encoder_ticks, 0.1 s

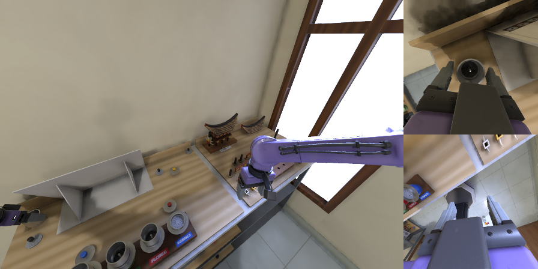R joints 165 41 18 129 -33 -70 63, 391 -241 245, 0 0 -100, 0 -100 0, 74. L joints 85 62 53 34 -16 -59 -42, 555 674 58, 42 -8 -91, -19 -98 0, 78. Torso joints 762. Base. Camera 137 -15 715, 80 -14 -58, -18 -98 0
3920,2514,2252,3515,1672,1250,2762,74,3019,2755,2646,2438,1866,1380,1566,78,762,0,0,2048

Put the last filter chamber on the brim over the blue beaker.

3919,2513,2253,3514,1672,1250,2762,74,3009,2749,2647,2430,1873,1386,1568,46,762,0,0,2048
